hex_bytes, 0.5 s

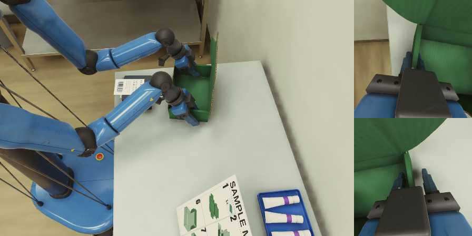R 73 915 557, 55 83 -9, -12 -3 -99, 46. L 84 920 787, 57 82 -5, -12 2 -99, 13. Base. Camera 1827, 0 86 52, 100 0 0

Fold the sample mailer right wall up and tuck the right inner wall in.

8188707EC809803804895800800800800800800FFF800800800
